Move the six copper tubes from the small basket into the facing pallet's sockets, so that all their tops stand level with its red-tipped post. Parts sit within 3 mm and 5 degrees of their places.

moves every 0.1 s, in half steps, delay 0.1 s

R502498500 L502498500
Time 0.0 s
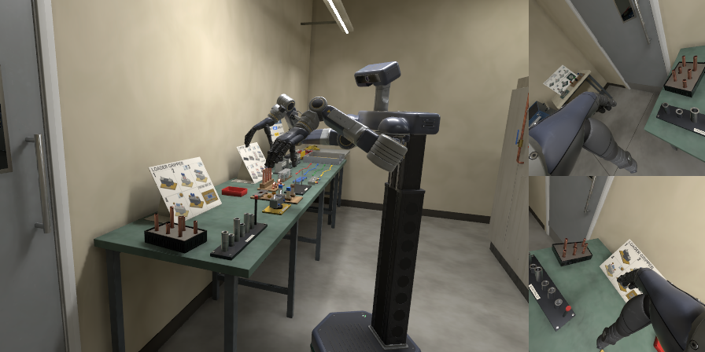C512 R499545652497600491400497494096t515488623i521606624m504606625r487607622l472604602e549537721 L520549547487599503582509556096t515512623i521394624m504394625r487393622l472396602e597531507

R502494502 L502492500
R502480502e500482500 L502480502e496480502
R504462502e500464500 L504464502e498464500
R504454500e500456500 L504454502e498456500
R504456500e500456498 L504454500e498456500
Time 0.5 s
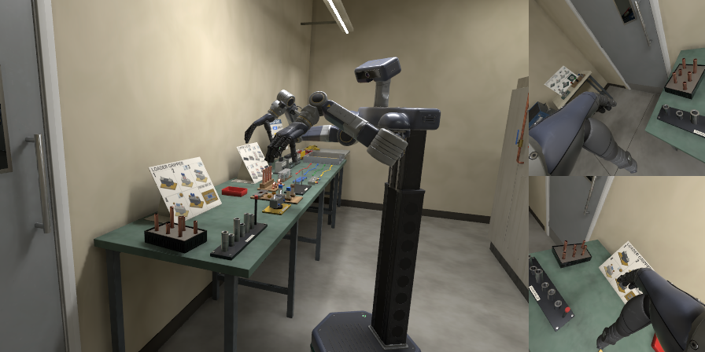C512 R499539652497600491400497494096t515488623i521606624m504606625r487607622l472604602e549533721 L520543547487599503582509556096t515512623i521394624m504394625r487393622l472396602e597527507

R502462500e500462500 L502462500e498462500
R502476502e500476500 L502476500e500474500
Le498490502
hold
hold
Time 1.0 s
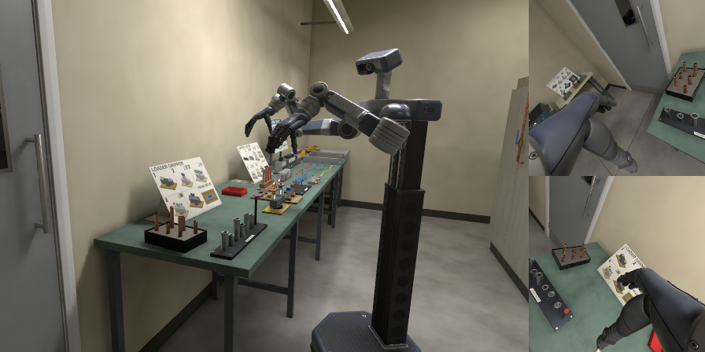C512 R499533652497600491400497494096t515488623i521606624m504606625r487607622l472604602e549525721 L520536547487599503582509556096t515512623i521394624m504394625r487393622l472396602e598519507

hold
hold
R502498500 B501501501
B504505504
B508512509
B512519515
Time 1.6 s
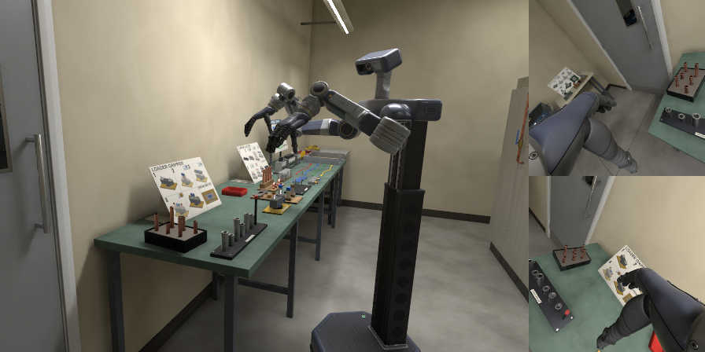C512 R498532651497599490400497493096t515488623i521606624m504606625r487607622l472604602e548525720 L520536545487599502582510557096t515512623i521394624m504394625r487393622l472396602e598519506

B516526520
B521532525
B524537529
L502500498 B527542533
B529547536
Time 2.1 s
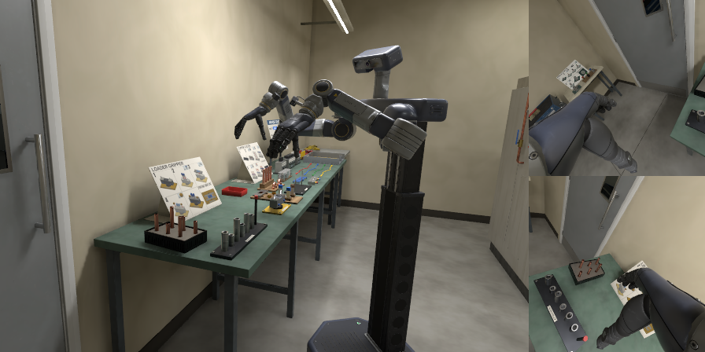C512 R488532618498600490401497484096t515488623i521606624m504606625r487607622l472604602e533525695 L520536516487599501576509564096t515512623i521394624m504394625r487393622l472396602e601519486

B532551539
B533554542
B535556544
B536558546
B536559546
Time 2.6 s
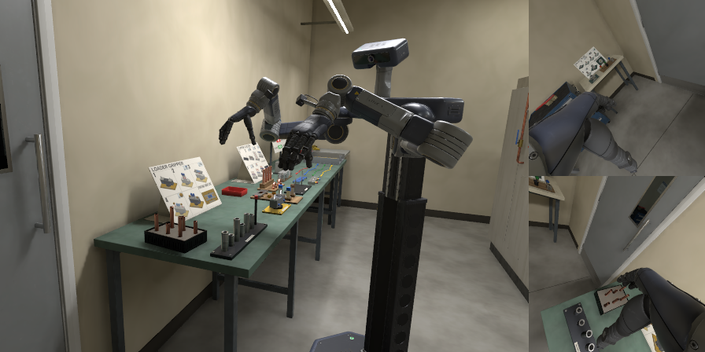C512 R479532563500600490405497469096t515488623i521606624m504606625r487607622l472604602e512525647 L526536466487599499565509575096t515512623i521394624m504394625r487393622l472396602e611519451

B536560546
B536559545
B535557544
B534554542
B532551540
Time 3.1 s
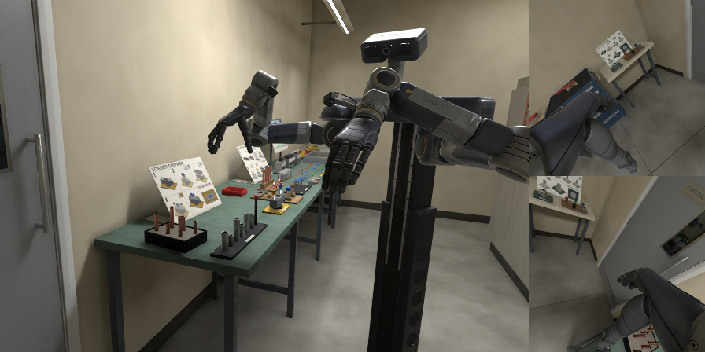C512 R480532500502600491412497453096t515488623i521606624m504606625r487607622l472604602e497525589 L543536413487599497551509586096t515512623i521394624m504394625r487393622l472396602e629519413

B530547537
B527543534
B524538530
B521532525
B517526520
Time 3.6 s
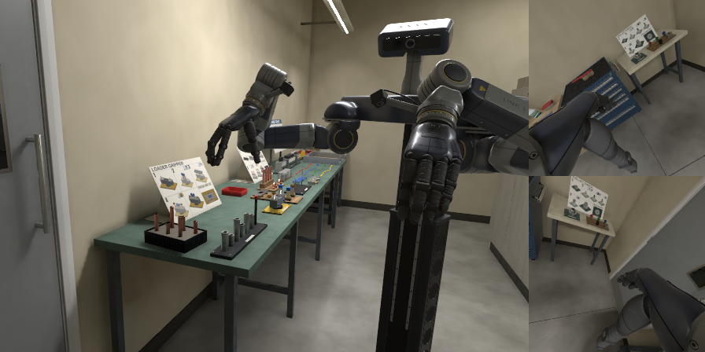C512 R488532454503600491419497442096t515488623i521606624m504606625r487607622l472604602e493525543 L562536376487599496539509592096t515512623i521394624m504394625r487393622l472396602e648519386

B513520516
B509514511
B504507505
hold
hold
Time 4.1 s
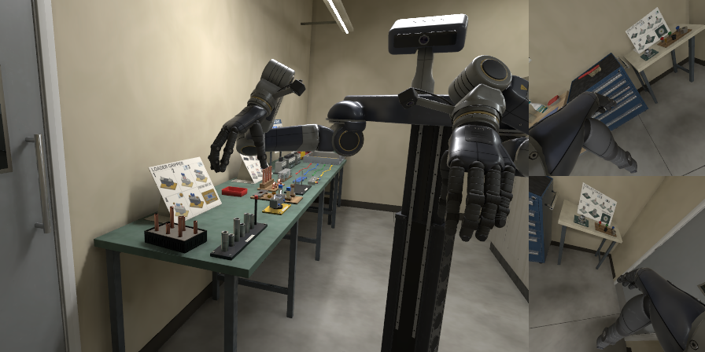C512 R492532439503600491421497438096t515488623i521606624m504606625r487607622l472604602e493525525 L569536364488599495535509593096t515512623i521394624m504394625r487393622l472396602e656518377

hold
hold
hold
hold
hold
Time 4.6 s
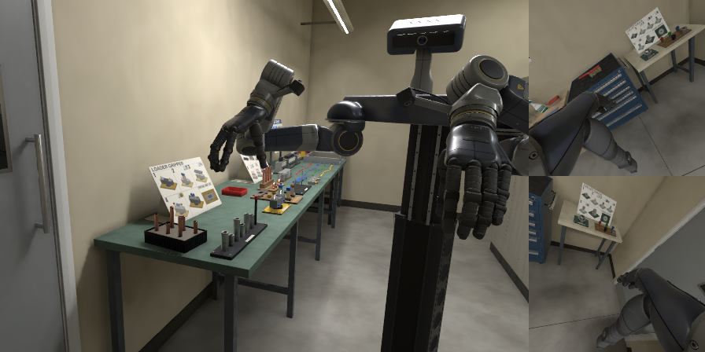C512 R492532440503600491421497438096t515488623i521606624m504606625r487607622l472604602e493525525 L569536365488599495535509593096t515512623i521394624m504394625r487393622l472396602e656519377

hold
hold
hold
Rm500498500
Ri498500500m500481499r500489501l500498501
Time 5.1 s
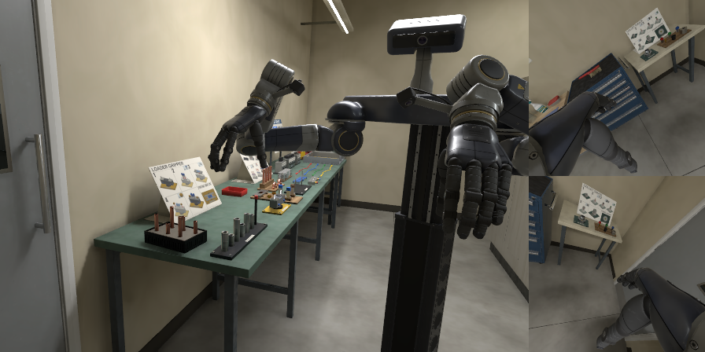C512 R492532440503600491421497438096t515488623i521606624m504606625r487607622l472604602e493525525 L569536365488599495535509593096t515512623i521394624m504394625r487393622l472396602e656519377

Ri496500500m500456485r500458494l502476507
Ri495500500m502444462r502436467l506446496
Rm502457456r503448447l507438468
Ri498500500m502481468r502475453l504461454
Rm501495486l501488464
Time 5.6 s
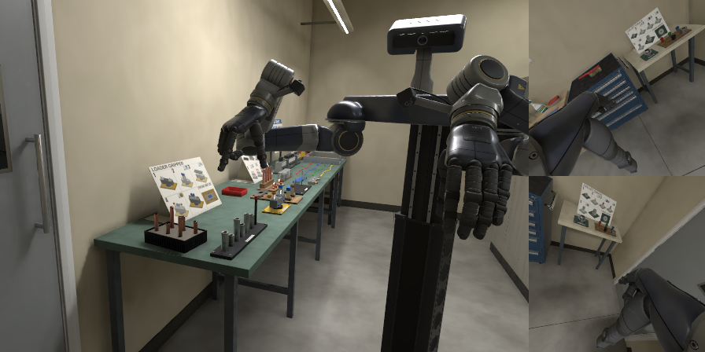C512 R492532440503600491421497438072t515488623i516604624m506545586r490540581l478542588e493525525 L569536365488599495535509593096t515512623i521394624m504394625r487393622l472396602e656519377

Rm500499493r500500493l501500483
Rt500501500i499499500m500500495r500500497l501500495
R497502512t500509501i499491501l501500497
R489508525t500512501i500489501l500500498
R478516549498506502500t500515501i500485501
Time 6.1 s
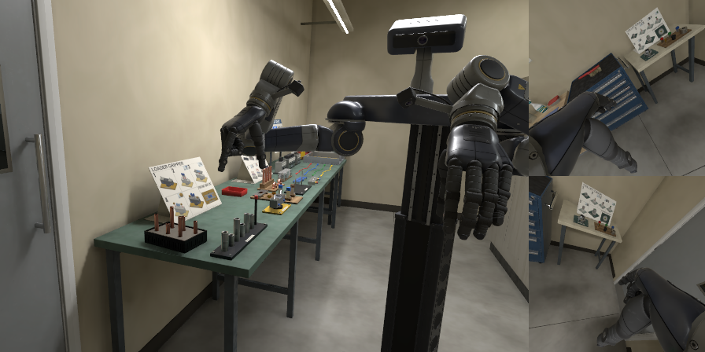C512 R491533441503600491421497438064t515493624i515599625m506544574r490540566l479539561e493525525 L569536365488599495535509593096t515512623i521394624m504394625r487393622l472396602e656519377

R466524572494512504500t500513500i500487500
R462528584490520503500t500513500i500487500e514544583
R462528584488526505500t500514500i500488500
R464526580488530507500t500513500i500488500
R466526576486532507500t500511500i500488500
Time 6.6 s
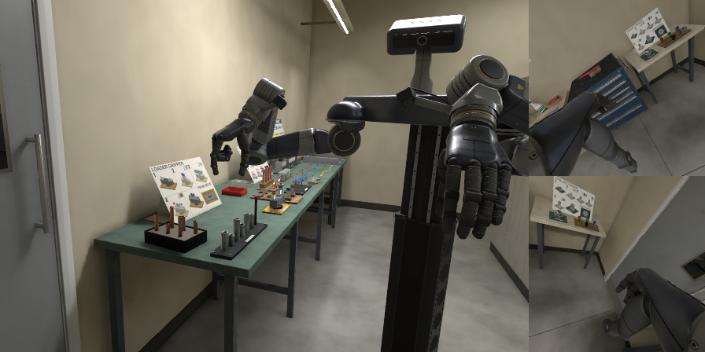C512 R481540461497598483412489453033t515514624i515579625m506544574r490540566l478539560e496536544 L569536366488599495535509593096t515512623i521394624m504394625r487393622l472396602e656519377

R468526573486532507500t500509500i500495500e535546562
R468526573488532507500t500501500i500495500e539544560
R466526574488532507500t500502500i500498500e543546552
R466526574486532507500t500501499i500496499e550550549
R468528573486532507500t501510498i501489498m500500498r500501498l501501498e552552543
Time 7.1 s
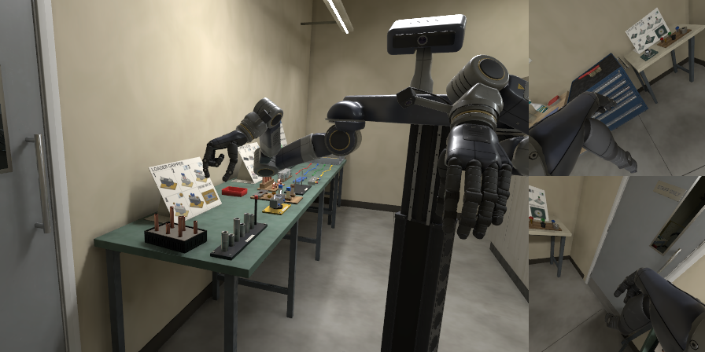C512 R470547480483595472404478484020t515522624i515570625m506544574r490540566l478539560e507550561 L569536365488599495535509593096t515512623i521394624m504394625r487393622l472396602e656519377

R468528573488532509500t500503500i500497500m501500500r500501500l501500500e554550535
R468526573488532509500t500507499i500493499m500500498r500501498l500500499e557550529
R468526573486532507500t499496501i499506501m500500501r500500501l500500501e557550521
R468528571486532507500e557548515
R468528571486532507500e556546509
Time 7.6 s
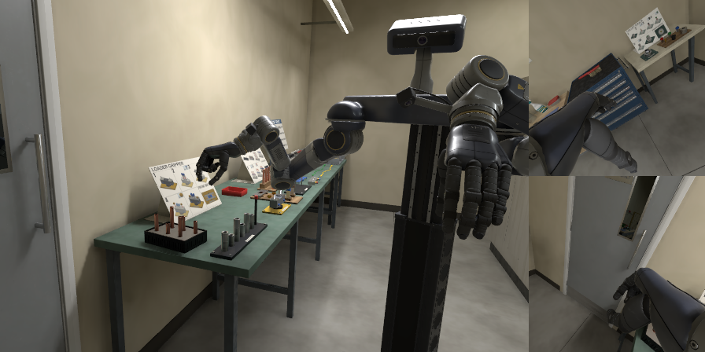C512 R460555500467589467406471517012t515528624i515565625m506543573r490540565l479539559e523564571 L569536365488599495535509593096t515512623i521394624m504394625r487393622l472396602e656519377

R468528573486532507500e554544503
R468528573488532507500e550542497
R468528571488532507500e547538490
R468528571486532509500e543534488
R468528571486532509500e537534482
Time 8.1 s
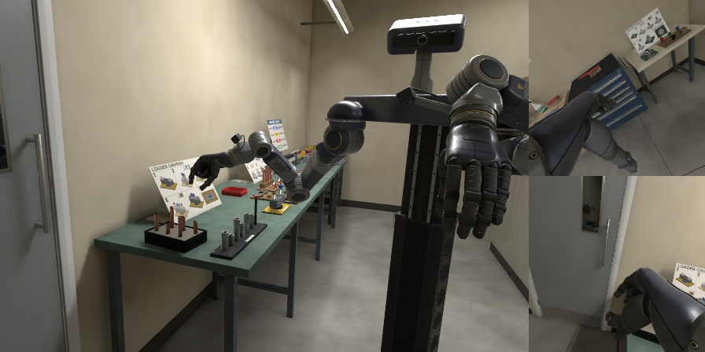C512 R450563519451581468418470548017t515524624i515569625m506544574r490540566l479539560e537576571 L569536365488599495535509593096t515512623i521394624m504394625r487393622l472396602e656518377

R468528571486532507500e530542463
R466528570486532507500e525546445
R467530568486532507500e519540445
R469530569488532507500e512524463
R469530569488532509500e505512480
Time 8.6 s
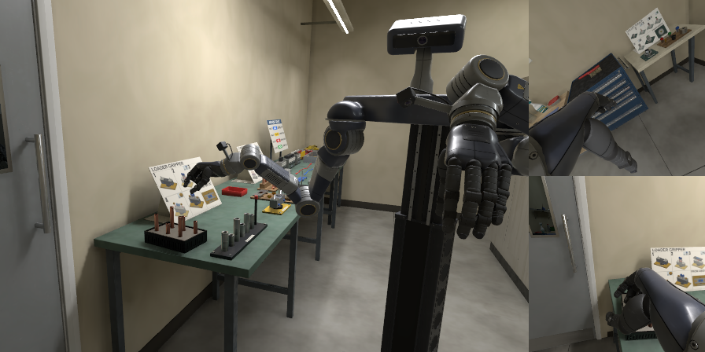C512 R440571539437573474439473574017t515524624i515569625m506544574r490540566l479539560e546587561 L569536365488599495535509593096t515512623i521394624m504394625r487393622l472396602e656519377

R468530571486532509500e499506488
R469530569486532509500e490502492
R469530569486534507500e484498493
R467530568486534507500e480494495
R467530566486532509500e476492497
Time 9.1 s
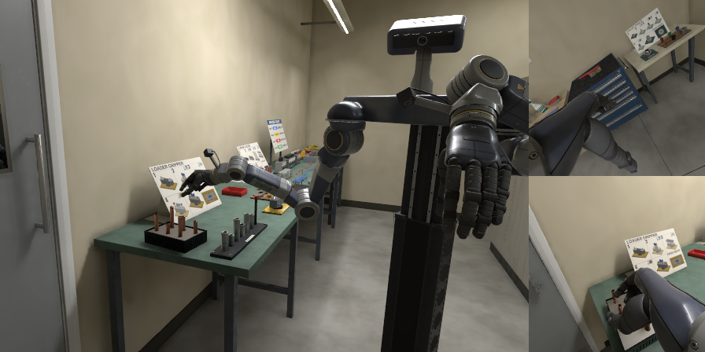C512 R430579558426566487467481592017t515524624i515569625m506544574r490540566l479539560e545588558 L569536365488599495535509593096t515512623i521394624m504394625r487393622l472396602e656519377

R469530567486532509500e472490499
R469530569486532507500e468486500
R469530567488532507500e464482500
R467534568488530507500e460478502
R462538572488528507500e456474504
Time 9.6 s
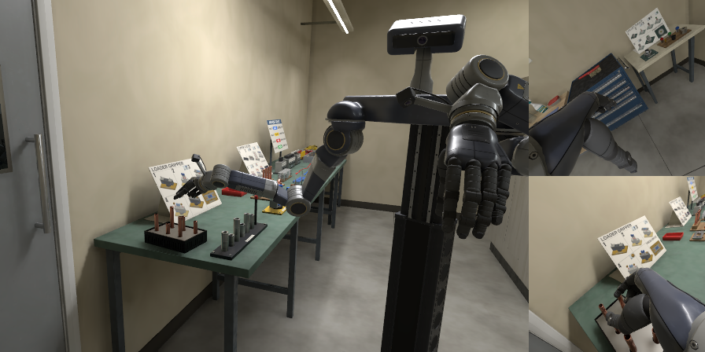C512 R420588577419559502497493600017t515524624i515569625m506544574r490540566l479539560e537585557 L569536365488599495535509593096t515512623i521394624m504394625r487393622l472396602e656519377

R466540570490522505500e458472504
R471538561494514504500e466474504
R480530543496508502500
R491524526
R497514514
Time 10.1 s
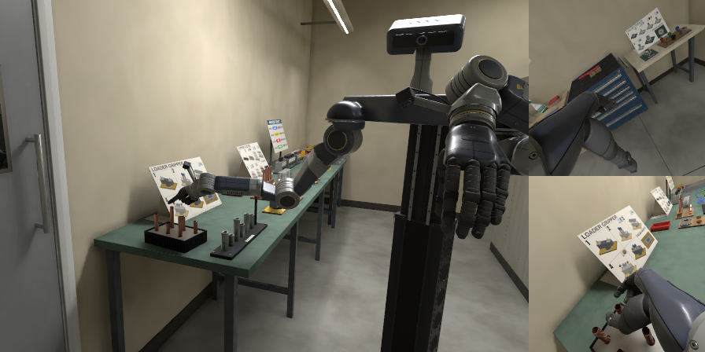C512 R411598593418556510512501599017t515524624i515569625m506544574r490540566l479539560e528578559 L569536366488599495535509593096t515512623i521394624m504394625r487393622l472396602e656519377

hold
hold
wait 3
R506498500
hold
hold
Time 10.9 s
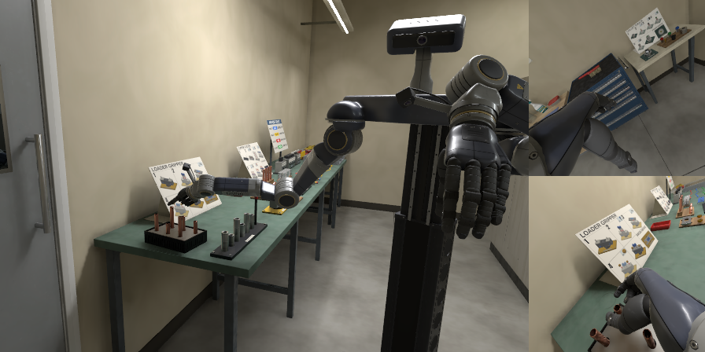C512 R411600594418556510512500599017t515524624i515569625m506544574r490540566l479539560e527578559 L569536365488599495535509593096t515512623i521394624m504394625r487393622l472396602e656519377

hold
R500500502
R500504506t500503500i500498500
R500512506t500505499i500496499r500500499
R500516504t500502500i500498500r500500501
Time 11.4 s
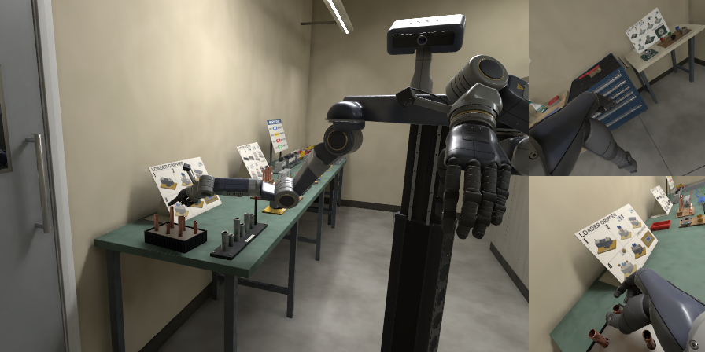C512 R411601595418557510512500599016t515525624i515568625m506544574r490540566l479539560e527578559 L569536365488599495535509593096t515512623i521394624m504394625r487393622l472396602e656519377

R500520500t500503500i500497500r500500499
R502524500t500499501i500500501r500500501
R504524500t500503500i500497500r500500499
R504518500i500497500r500500501
R502510500t500505500i500495500
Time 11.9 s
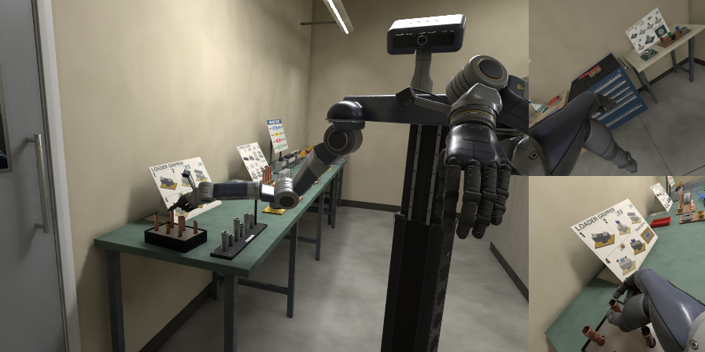C512 R410607595418557510512500599011t515528624i515565625m506543574r490540566l479539560e527578558 L569536365488599495535509593096t515512623i521394624m504394625r487393622l472396602e656519377

Rt500504500i500495500
R502498500t500504500i500495500
Rt500504500i500494500
Rt500502499i500497499r500500499
Rt501506498i501493498m500500498r500500498l500500498
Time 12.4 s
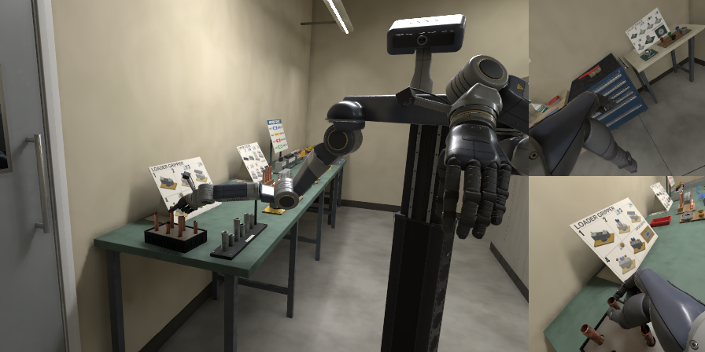C512 R410608595418556510512500599005t515532625i515560626m506543574r490540567l479539560e527578557 L569536365488599495535509593096t515512623i521394624m504394625r487393622l472396602e656519377

Rt501510497i502491497m500500497r500500497
Ri501492497r500500497l501500497
R502494500t501510497i501491497m500500497r500500497
R502480500i501491497m500500497r500500497l501501498
R502462500m500500497r500500497l501500498
R504446500m500500497r500500497l500500498
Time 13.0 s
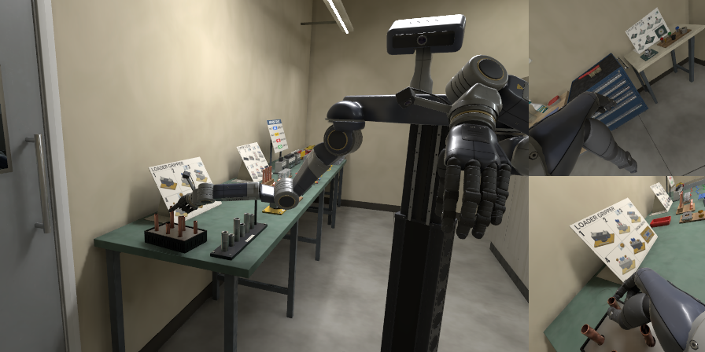C512 R410607595418557510512500599003t515533624i516559625m506544570r490540562l479540556e527578557 L569536365488599495535509593096t515512623i521394624m504394625r487393622l472396602e656519377

R504434500e497490514
R508418498m500500497r500501497l500500498e497488518
R516408497e499492514
R535408490m500500497r500501498l500501498e509502510
R553418481e520510507
